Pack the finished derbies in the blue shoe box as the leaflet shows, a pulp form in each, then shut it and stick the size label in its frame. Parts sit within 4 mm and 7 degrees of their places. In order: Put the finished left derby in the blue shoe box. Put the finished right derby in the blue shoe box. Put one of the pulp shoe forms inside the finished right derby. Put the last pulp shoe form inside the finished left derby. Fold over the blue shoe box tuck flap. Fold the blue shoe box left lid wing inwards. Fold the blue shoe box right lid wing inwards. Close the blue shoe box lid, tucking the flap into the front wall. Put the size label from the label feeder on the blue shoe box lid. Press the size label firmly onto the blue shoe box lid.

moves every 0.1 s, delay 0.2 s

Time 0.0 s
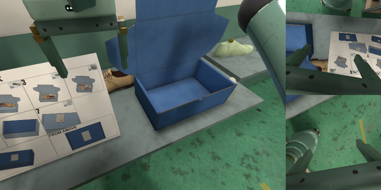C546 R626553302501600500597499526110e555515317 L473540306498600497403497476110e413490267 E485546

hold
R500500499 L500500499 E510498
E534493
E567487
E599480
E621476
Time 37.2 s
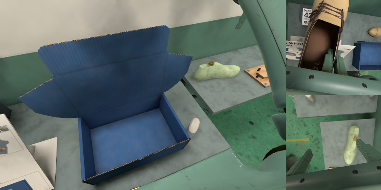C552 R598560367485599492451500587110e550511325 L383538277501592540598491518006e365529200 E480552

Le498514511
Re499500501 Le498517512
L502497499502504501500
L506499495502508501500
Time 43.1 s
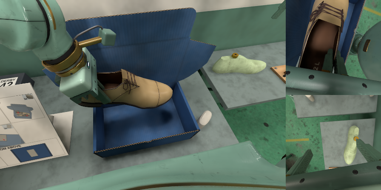C557 R617559353484599494464500593110e563510318 L475575294530595497523490403006e390513277 E488557

L489498496500499499500e489505492 B501490496
L486498496 B500488495
L485498495501499499500 B500487494
L484499493501498499500 B501486494
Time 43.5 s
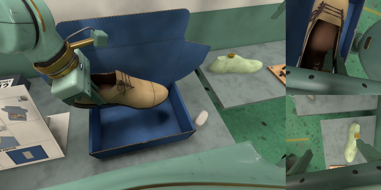C557 R616560354484599494464500593110e563511319 L471576293530595498524490404006e387515274 E488557

L482498495 B501485493
L481498495500499499500 B501484493
L481498493500498499500e485507482 B500484493
L482498493501498499500 B500484492
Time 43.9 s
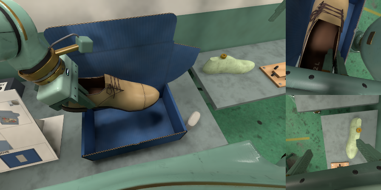C557 R616561354484599494464500593110e564512319 L465577292530595499526490404006e381517269 E488557

L481498493 B501484492
L482498494501499499500 B501484493
L483499495 B500485494
L485499494501498499500 B500486494
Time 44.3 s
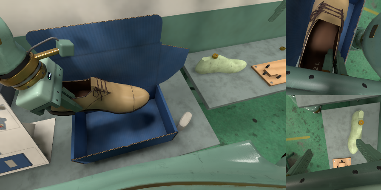C557 R616562354484599494464500593110e562512319 L455578289531595499528490405006e374520260 E488557

L486498493e492506485 B501488494
Re500503500 L488498495 B501489495
L490498497500499499500 B500491496
L492498497 B500493497
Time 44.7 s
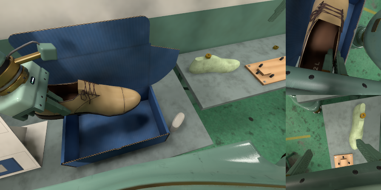C557 R616562354484599494464500593110e562512319 L449578287531595500530490405006e369522253 E488557

L495496498 B500495498
hold
L499499499
hold
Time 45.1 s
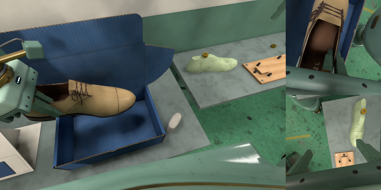C557 R616560354484599494464500593110e563510318 L445576285531595499531490405006e367522248 E488557

hold
hold
hold
R500502500 L500500499e501495499
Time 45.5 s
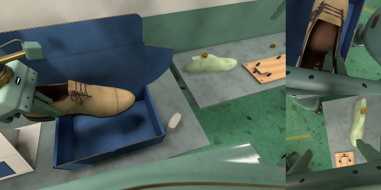C557 R617560354484599494464500593110e563510318 L445576285531595499531489405006e368522248 E488557

R500505500e499504501 L500504500e503487498
R500512500e499514503 L500511500e504487498
R500520500e498521505 L500517500e504495498
R500518501e498518504 L500515501e504499499
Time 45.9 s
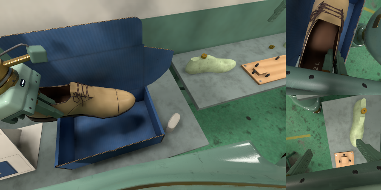C557 R616562354484599494464500593110e563513319 L445578285531595499531489405006e368521248 E488557

R500516499e498517504 L499514500500500499500e503504500
R500515498e498517504 L500514499e502506500
R500517499e498518505 L500516499e502508500
R500517500499500500500e498517505 L500516500e502509500
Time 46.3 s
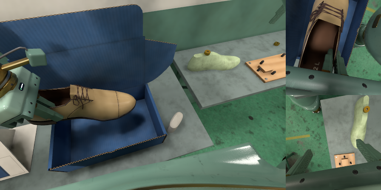C557 R617562352484599494464500593110e562513319 L446578283531595499531489406006e370512246 E488557

R501516500e499517504 L500515500e501510500
R501515499e498515504 L500514499e501510500
R500514498e497514504 L500513499e501509499
R500515498e497515504 L500513499e502509499
